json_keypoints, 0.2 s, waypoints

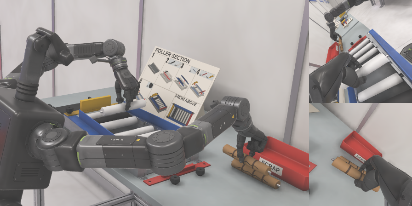R 658 -439 908, 0 0 -100, 100 -1 0, 15, tips 16 25 124, 16 66 125, 7 45 63, -10 43 56, -22 41 51. L 505 51 956, 0 0 -100, 1 100 0, 15, tips 15 -26 124, 15 -67 125, 7 -45 63, -10 -42 56, -22 -42 51. Base. Camera -509 -1389 1598, 59 73 -33, 79 -61 6
{"right": {"points": [658.3, -439.2, 1028.4, 640.4, -438.6, 908.4, 675.2, -439.0, 908.3], "thumb": [15.9, 25.5, 124.0], "index": [15.8, 66.1, 125.4], "middle": [6.8, 44.5, 63.0], "ring": [-10.0, 42.8, 55.7], "little": [-21.7, 41.4, 51.0]}, "left": {"points": [505.0, 51.3, 1075.8, 505.4, 68.9, 955.8, 505.0, 33.9, 955.8], "thumb": [15.3, -26.1, 124.2], "index": [15.0, -66.9, 125.2], "middle": [6.6, -45.2, 62.6], "ring": [-10.0, -42.2, 56.1], "little": [-22.0, -42.1, 50.6]}, "base": [0.0, 0.0, 0.000]}

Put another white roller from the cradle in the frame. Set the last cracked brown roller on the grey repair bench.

{"right": {"points": [658.2, -438.6, 986.4, 647.8, -438.1, 866.4, 668.3, -438.4, 866.4], "thumb": [17.2, 39.4, 120.3], "index": [17.3, 53.1, 121.7], "middle": [6.9, 44.6, 62.9], "ring": [-10.1, 42.6, 55.6], "little": [-21.3, 41.4, 51.1]}, "left": {"points": [504.6, 44.3, 1042.5, 505.3, 53.9, 922.5, 505.1, 33.9, 922.5], "thumb": [16.4, -40.2, 120.6], "index": [17.4, -53.9, 121.0], "middle": [6.6, -45.2, 62.5], "ring": [-10.5, -41.7, 56.8], "little": [-21.4, -41.6, 50.9]}, "base": [-0.1, 0.0, 0.000]}
